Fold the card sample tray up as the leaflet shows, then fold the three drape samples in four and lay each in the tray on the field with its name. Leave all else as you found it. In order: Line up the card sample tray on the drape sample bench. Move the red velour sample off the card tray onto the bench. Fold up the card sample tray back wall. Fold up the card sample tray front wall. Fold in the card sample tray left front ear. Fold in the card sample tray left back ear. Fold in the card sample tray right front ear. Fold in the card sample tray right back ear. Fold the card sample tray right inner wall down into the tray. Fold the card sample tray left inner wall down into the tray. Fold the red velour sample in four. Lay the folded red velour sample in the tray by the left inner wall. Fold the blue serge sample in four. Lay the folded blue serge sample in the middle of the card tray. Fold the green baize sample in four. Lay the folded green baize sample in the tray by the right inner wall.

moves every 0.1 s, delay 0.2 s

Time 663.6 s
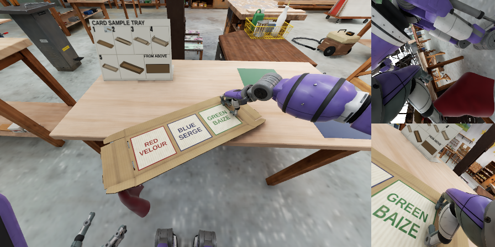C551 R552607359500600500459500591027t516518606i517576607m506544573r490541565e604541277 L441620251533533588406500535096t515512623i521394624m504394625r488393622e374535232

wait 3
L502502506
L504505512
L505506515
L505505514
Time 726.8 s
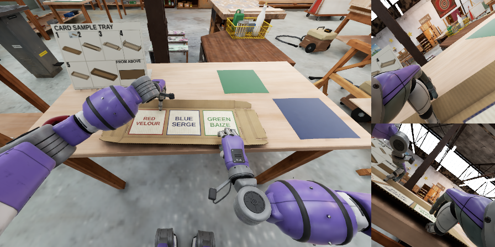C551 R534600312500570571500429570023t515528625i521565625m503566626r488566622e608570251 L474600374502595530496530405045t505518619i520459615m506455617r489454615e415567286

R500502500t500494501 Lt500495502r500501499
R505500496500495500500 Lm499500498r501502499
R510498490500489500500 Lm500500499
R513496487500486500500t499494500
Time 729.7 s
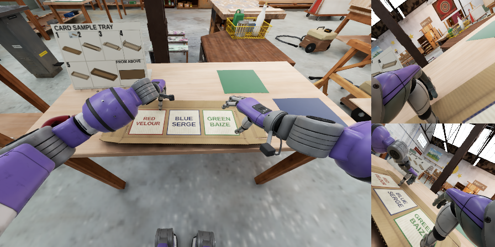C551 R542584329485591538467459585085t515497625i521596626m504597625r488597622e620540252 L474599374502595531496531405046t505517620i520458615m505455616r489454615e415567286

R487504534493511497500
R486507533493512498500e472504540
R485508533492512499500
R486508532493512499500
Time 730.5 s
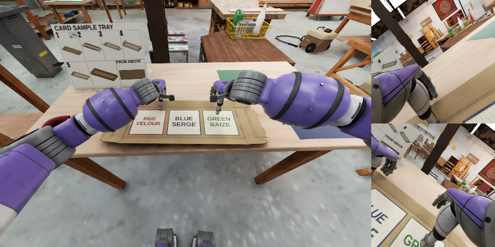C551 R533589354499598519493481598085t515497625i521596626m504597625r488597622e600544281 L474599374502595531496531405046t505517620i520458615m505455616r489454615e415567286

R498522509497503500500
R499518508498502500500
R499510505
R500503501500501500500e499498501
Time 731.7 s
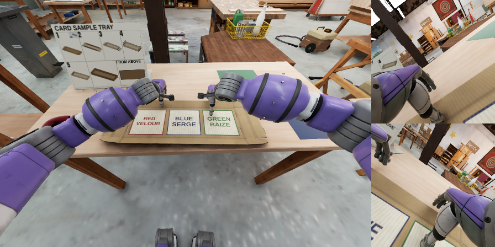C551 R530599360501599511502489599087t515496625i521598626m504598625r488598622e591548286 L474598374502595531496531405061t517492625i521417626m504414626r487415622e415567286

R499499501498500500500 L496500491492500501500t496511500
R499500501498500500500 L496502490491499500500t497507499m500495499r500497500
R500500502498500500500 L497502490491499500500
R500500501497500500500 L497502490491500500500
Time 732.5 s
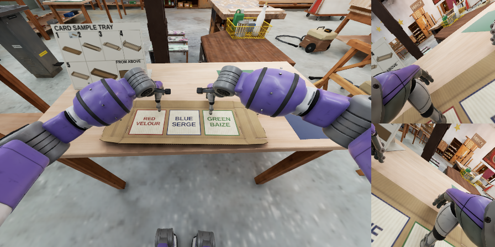C551 R530599361501600504502496600087t515496625i521598626m504598625r488598622e589547288 L471599366501599510497510401087t515504624i521402625m504402625r487401622e413564287

L499501495
hold
hold
hold
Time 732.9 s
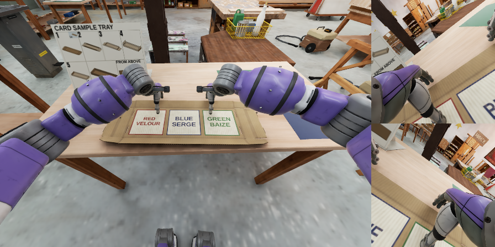C551 R530599361501600502502498600087t515496625i521598626m504598625r488598622e588546289 L470600362500600502498502400087t515504624i521402625m504402625r487401622e413563287

R500503500 L500503501
R500507500499500500500 L500506501499500500500
R500508500 L500508500
R501508500499500500500 L500507500498500500500
R501507500499500500500 L500507500
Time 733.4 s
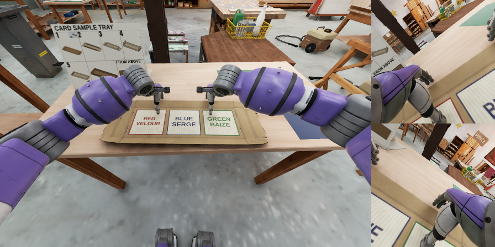C551 R530601361501600501502499600087t515496625i521598626m504598625r488598622e588547289 L470601363500600501498501400087t515504624i521402625m504402625r487401622e413563287

R500507500 L501506500
R500505500499500500500 L500505500
L500502500
hold
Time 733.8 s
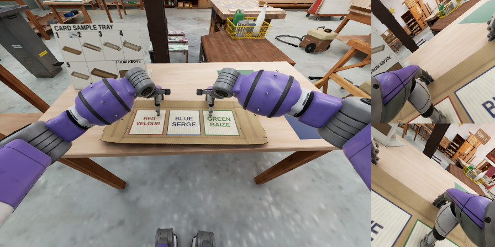C551 R530604361501600500502500600088t514495624i521598626m504598625r488598622e587548289 L470604363500600500498500400087t515504624i521402625m504402625r487401622e414564287

hold
R500503497501500500500t500504500i500496500m500495500r500496500 L499502498t500494500i500505500m500505500r500504500
R499503495 L499503495e494499498
R500504495501500500500t501504500i500496500m500495500 L499503496501500500500i500504500m500505500r500504500
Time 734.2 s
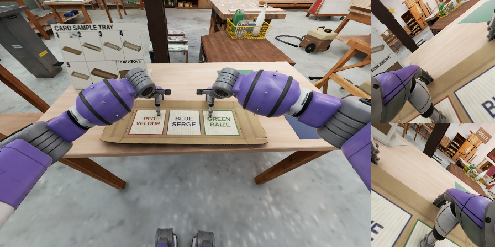C551 R530604361500600499502501600086t514496625i521597626m504597625r488597622e588548289 L470604362500600499498499400085t515504624i521404626m504403625r487402622e414564287

Rt501505501i500498500m500498500r500501500 L500503498t500494501i500502501m500501500r500501500
Rt501518501i499491501m500495500r500499500 Lt500486502i500507501m500502500r500501500
R500504499t502530500i499485501m500492500r500497500 Lt500479501i500510501m500504500r500502500
Rt502533499i499483501m500491500 Lt501476501i500512501m500505500r500503500
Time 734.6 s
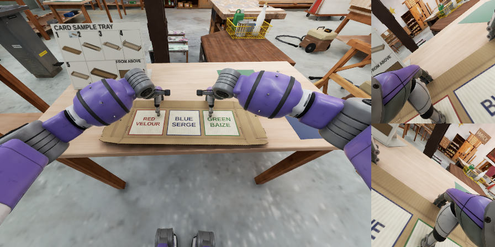C551 R530603360500600499502501600081t514498624i521595625m504594625r488596622e588548288 L470603361500600500498500400081t515502624i521405626m504406625r487404622e413563287

R500505498504500499500i500485501r500496500 L499504499504500500500t501473499i499515501m500506500r500504500
R500506496508500499500t502518497i500484499m500489499e506503495 L499505498508500500500t501481499i499512501m500504500r500504500
R500506495510500500500t501508497i500484498m500488499 L499505497510500500500t501486498i500512500m500506500
R500506496509500500500t500500499i500488499m500491499r500499500 L499506497510500500500t500493498i500512499m500507499
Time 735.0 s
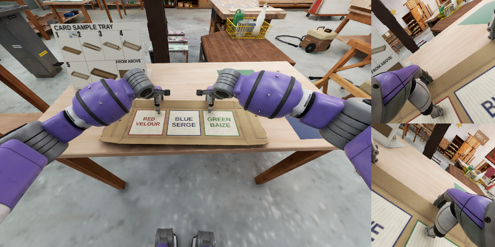C551 R529602360500600504502496600049t515523624i521588626m504587625r488592622e589548288 L470602361501600504498504400059t515484625i521410626m504410625r487408622e412564286

R500505497506500500500t500493501i500494500m500496500 L499507498t501497499i500509499m500505499r500502500
Rt499491502i500497500m500499500 Lt500501500i500505500m500503500
Rt499489502i500498500 L499507499502500501500t500503500i500504500m500502500
Rt499488502i500499500 Lt500504501i500503500m500501500
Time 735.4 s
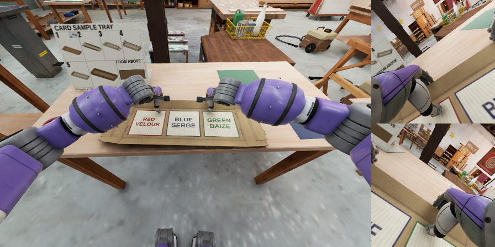C551 R530602360500599513503487599041t516526623i521583625m504581625r488591622e591549286 L470602361501599512497512401055t515484624i521413626m504414625r487410622e410565284

Rt499487501m500501500 Lt500505501
Ri500493500m500493500r500492500 Lt500506501i500502500
Ri501491500m500492501r499487500
Rm500494501r496492502 Lm500501500
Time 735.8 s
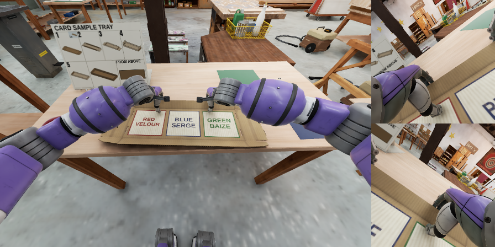C551 R530602360500599513503487599042t516524623i521582625m504580625r488589622e591549286 L470602361501599512497512401057t515485624i521413626m504413626r487410622e410565284

Rt499494502i500497501m500498501r497494502 Lt500506500i500501500
Rr499493502
Ri500498500r501491500
Rr501490500
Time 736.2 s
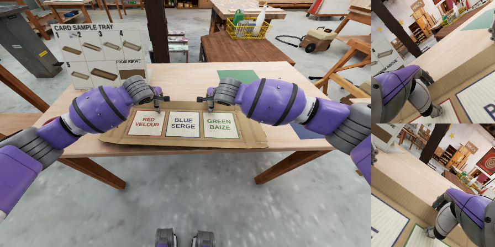C551 R530602360500599513503487599042t516521623i521579626m504577627r484579624e591549286 L470602361501599512497512401058t515486624i521413626m504413626r487410622e410565284

Rt499495501r501490499 Lm500500499
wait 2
Li500512500m500510501r500512500
Lr498509502
Lm500508501r495506503
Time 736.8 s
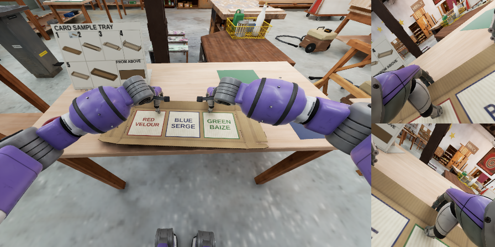C551 R530602360500599513502487599042t516520624i521578626m504576627r484576625e591549286 L470602361501599513497513401059t515486624i521413626m504412625r487411622e410565284

Ri500497500m500499500 Lt500500501i500505500m500502500r496506502
Ri500496500 Lr496507502
Ri500495500m500498500 Lm500500499r498509501
Rm500497500 Lr499510500
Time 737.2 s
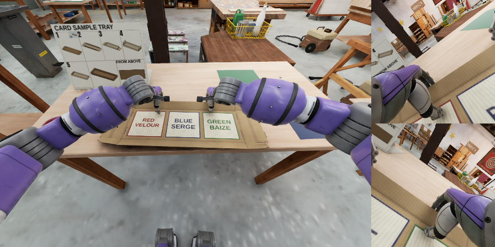C551 R529602360500599513502487599042t516519624i522577626m504575627r485575625e591549286 L470602361501599513497513401057t515490624i522419626m504418627r482418625e410565284

Rm500497500 Lr501509499
Rt499498500m500496500
Lm500501500
Lm500503500
Lm500505500
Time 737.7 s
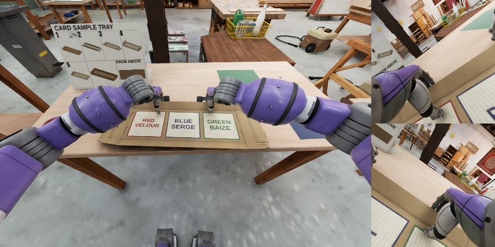C551 R529602360500599513502487599041t516518624i522575626m504572627r485574625e591549286 L470602361501599512497512401057t515491624i522420626m504419626r481420625e410565284

R500507497501500499500 Lm500505500
R500507497503500499500 L500507498504499500500
R500506497506500499500 L500506497507499500500
R500506496508500499500 L500506496508499501500
R500506497508501499500 L500506496509500501500
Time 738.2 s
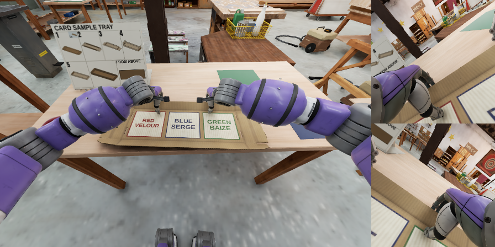C551 R529602360500599516502484599041t516517624i522574626m504572627r485573624e592550285 L470601361501599516497516401056t515491624i522421626m504421626r481421625e409565283

R500506497508501499500i500497500m500497500 L500506497509500500500
R500506497508500499500i500496500m500496500 L500505497509500500500
R500506497508500500500i500495500m500496500 L500505497510499501500
R500506498508500500500 L500505498510499501500
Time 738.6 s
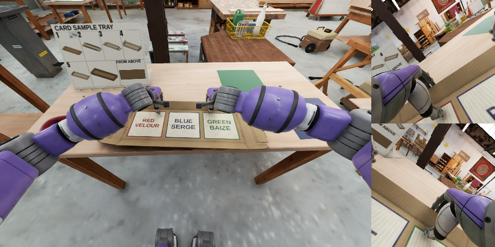C551 R529601360501597525503475597039t515518624i522573626m504571628r485572624e593552284 L470601361502597524497524403055t515491624i522421626m504421626r481421625e408567281

R500506497508500499500 L500505497510499501500
R500506497509500499500i500496499 L500506497509500500500
R500506497509500499500 L500506498509500500500
R500506498508500499500 L500506499508499500500i500503500
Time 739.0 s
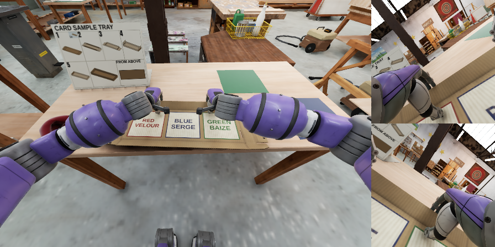C551 R529600359500594534502466594039t515517624i522573627m504570628r485573625e594554282 L470599360501594535497535406055t514491624i522421626m504421626r481422625e406569278

R500506499506500499500 Li500505500m500501500
L500507501503500500500t501500501m500503500r500504500
Lt502500500i500505499m500505499r499504500
Lt502501500i500504499
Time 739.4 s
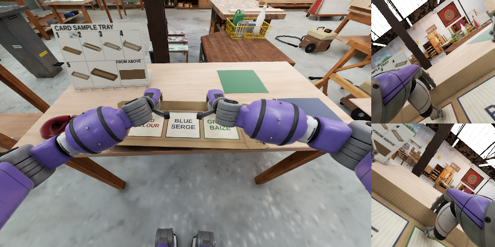C551 R529600359500591541502459591039t515518623i522573627m504571629r485573625e595556280 L471599360501591542497542409052t514491625i522424626m504423626r481425625e406571276

R500506499502501499500i500497499m500497499r501496499 L499507501i500502499m500503499r500502500
R500501499t500499500i500499500m500499500r500499500e500499501 L499503500t501500500i500500501m500499500r501500500
R500496499i500501500m500501500r500501500 L499498500500499500500t500500501i500498501m500498501r501499500
R500494499499500499500t500498500i500501500m500500499r500502500 L499496501497499500500t500501500i500497500m500497500r500497500e499494505
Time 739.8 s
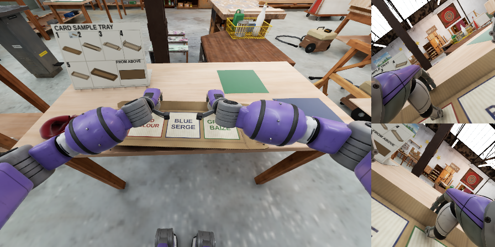C551 R529600358501591541502459591038t515519623i522574627m504572629r485573625e595556280 L470599359502591542497542410051t514491624i522425626m504425626r481426625e405571275

R500494500495501500500t500495500i500506499m500505498r501506499 L500495502495500500500t499503500i500496500m500496500r500497499
R500497500492501500500t500489501i499509499m500512498r501512498 L500498501492501500500t500508499i500487499m500488499r503492498
R500498499490501500500t500485501i499512499m500513498r502512498 L500499501491501500500t500513500i500483500m500484500r502485497
R500498499490500500500t500483501i499514500m500516499r501515498 L500499501490501501500t501516499i499482499m500482499r502477497
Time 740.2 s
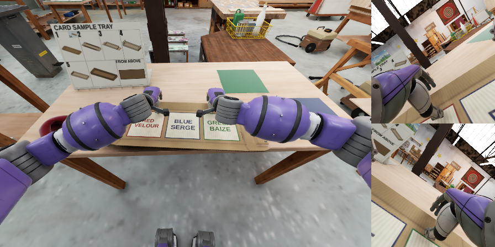C551 R529598358501593536503464593049t515514624i522579626m504576627r486579624e595553281 L470597359501593536497536407060t514494625i522419626m504419626r482422624e405568277

R500498500490500501500t500485500i500515500m500516499r501515499 L500499501490501501500t501513498i499486499m500485499r504481499
R500499500490501501500t500485498i500514500m500517499r501515499 L500500501490501500500t501507499m500491500r504488499
R500499500490501500500 L500500501490500500500t500502500m500496500
R500499499490501500500t500496499i500504499m501505499 L500499502490500500500t500498501
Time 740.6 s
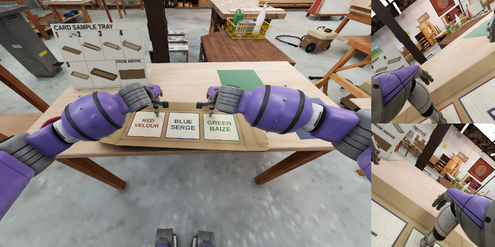C551 R529598357501598522504478597090t515493624i521598626m503597626r487598622e594550283 L470597359501597522496522403096t515511623i521398625m504399625r486398622e407565281

R500499500491501500500t500501501 L500500501491501500500t500497501
Rt500503501e497493504 L500500500494501500500
R500500500498500500500i500501500
hold
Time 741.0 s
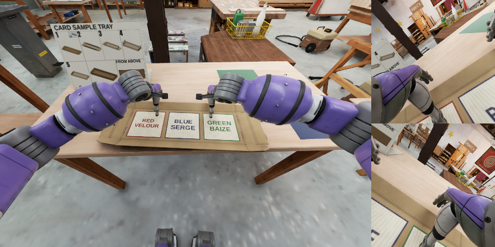C551 R529597357501599511505489599096t515490624i521602625m504602625r488603621e592548286 L470598359501599510495510401096t515509624i521398625m504398625r487397621e409563284

hold
R500500500
hold
hold
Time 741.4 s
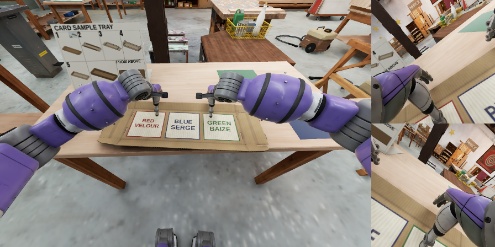C551 R529598357501599510505490599096t515492624i521602625m504602625r488603621e592547286 L470598359501599510495510401096t515509624i521398625m504398625r487397621e409563284

R500504500498500500500 L500504501499500500500
R500507500497500500500 L500507501497500500500
R500509499496501500500 L500509501496500500500
R501510499496501500500 L500508501496500501500
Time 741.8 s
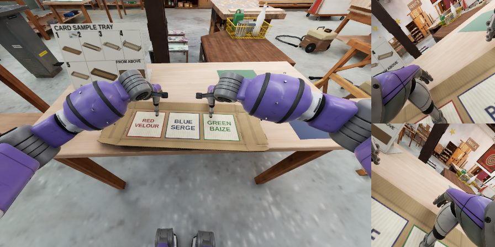C551 R529599356501600508505492600096t515492624i521602625m504602625r488603621e591548286 L470599359501600508495508400096t515509624i521398625m504398625r487397621e409563284

R501510499496500500500 L501509500496501501500
R500509499496500500500 L500509500496501500500
R500509499496501500500 L500508501496501500500
R500509499496501500500 L500508501497500500500
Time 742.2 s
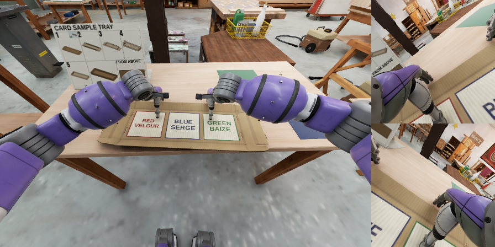C551 R530602356501600503506497600096t515492624i521602625m504602625r488603621e591548286 L470602359500600503494503400096t515509624i521398625m504398625r487397621e411564285

L500505500498500500500
L500504499
Rm499500501 Lt500499500
hold
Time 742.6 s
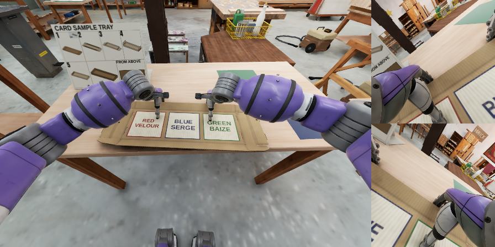C551 R530604356501600499506501600096t515491624i521602625m505603624r488603621e589549287 L470604360500600499494499400096t515509624i521398625m504397625r487397621e412564286

Ri500502499m500493501r500493500
Ri500494501m500486500r499486502 Lm501501501
Ri501486503r497486502
Ri503486502m500492500r496489502 Lt501498501
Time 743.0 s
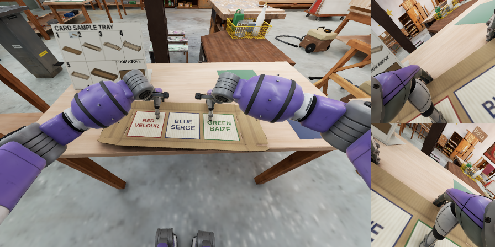C551 R530604356501600500506500600096t515491624i521603625m504602625r488598622e589549287 L470604359500600500494500400096t515509624i521398625m504397625r487397621e412564286

Rt500499500i503486502m500501501r497489501 L500504500
Rt500501500i504486501m500494500r497488500 Lm501501501
Ri503486501r498486499
Ri502486501r500487498 Lt500497501m501501501
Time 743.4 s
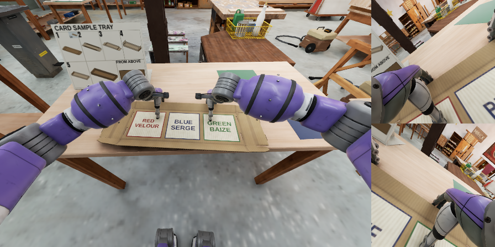C551 R530604356500600500507500600087t515490623i525591627m504591625r483582624e590549287 L470604360500600500494500400096t515510624i521398625m504397625r487397621e412564286

Rr502488498
Rt501500500i499490500r503493499
Rt501499500i499492500r502498500 Lt500496501
Lm501501500
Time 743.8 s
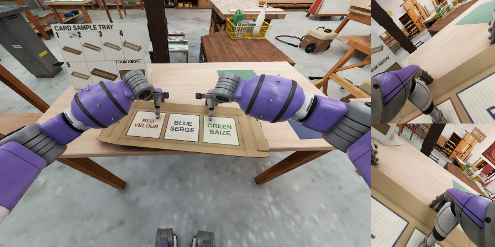C551 R530604356500600501507499600080t515491624i527586628m504585625r483570623e590549287 L470604360500600500494500400096t515510624i521398625m504397626r487397621e412564286

hold
Rr501497499 Li500502500m500507500r501506500
Rr501495499 Li501511502m500514501r500514502
Rr501493499 Li502514503r498514502
Li503512502m500508501r496512502
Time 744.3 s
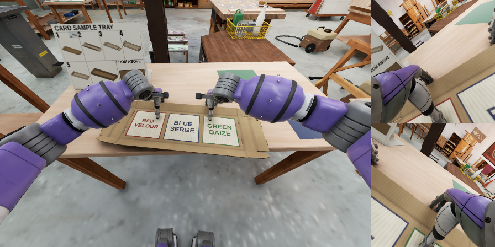C551 R530603356500600501507499600080t515490624i527585628m504585625r485569623e590549287 L470604360500600500494500400095t515509624i521400625m504399625r487401622e412564286

Rr501497499 Lt500498500i501512501m500501500r497511501
Ri499492500r501500500 Lt501500500i501514501m500497500r499511501
Lt501502499i501514500m500497500r500512500
Rr501499500 Lt500497501i501514500m500508500r501513499
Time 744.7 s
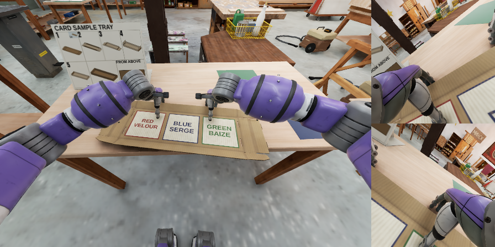C551 R530603356500600501507499600081t516489623i527585628m504585625r486565622e590549287 L470604360500600500493500400084t515508624i523413628m504406626r484418624e412564286

Li500514500r502513498
Rr500499500 Li499513499r503512497
Lt500499500i498511499r503511498
Li499507499m500501500r503509499
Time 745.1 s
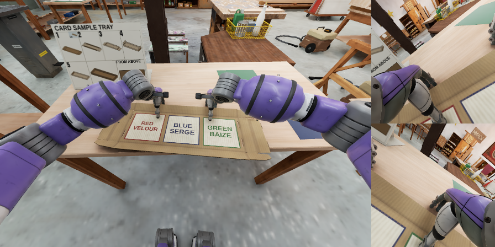C551 R530603356500600501507499600081t516489623i527585628m504585625r486564622e590549287 L470603360501600501494501400075t515507624i525421628m504413626r485432623e411564286

Lt500501500i499502500r502507500
Rt499506501i497513498m500514501r500520501 Li500501500r500504501
R500504498t499503501i496519497m500517501r501536499 L499504498r499499500
R501502499i496523495m500514500r502534499 L499502498i501500500m500499500r499496499
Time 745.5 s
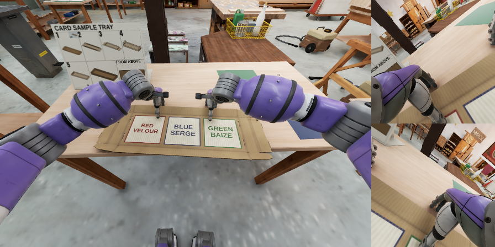C551 R529604356500600501507499600082t515490624i526586628m504588625r486569623e590549287 L471603360501600501494501400075t515508624i524424628m504414626r488440623e411564286

R501499501i494513496m500508499 L500500499t500501500i500500499m500498500r500496499
R501497501i497500500m500505499 L500498500t500502500i500499500m500497500r500496500
R500494500i500497501m500502500 L500496500t500503499i499498500m500497500r500496500
R500494499m500499500 L500495500t500504499i499494499m500492500r500490500
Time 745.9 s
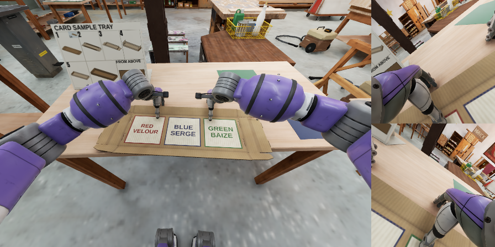C551 R530603356501600499507501600096t515492624i520605624m504603625r488602622e590549287 L470603359500600499494499400077t515509624i525423627m504412626r487436622e411564286

R500495495501500500500t500499500 L500496497i498488497m500488499r500480499
R500496492502501500500i500499500 L500496495501501500500i498485498m500489500r501482500
R501497489502501500500 L500496491503501500500i498484499m500493500r500479500e492498496
R501498487503501500500 L500497488503501500500i499488500m500497500r500481500e490498494
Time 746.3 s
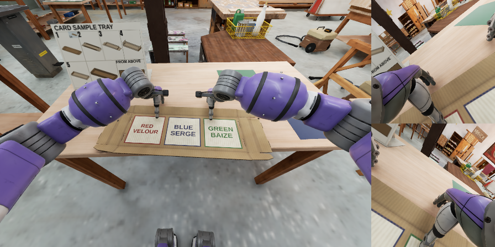C551 R530601354501600501507499600096t515491624i521602625m504602625r488602622e591548286 L470601358500600500493500400092t515513623i523410625m504400625r487417622e411563286

R501498486503501500500 L500498486503501500500i499493500
R500498488503501500500e506498496 L500498488503501500500r500492499
R500499493 L500499492
R500500498 Lt500499500
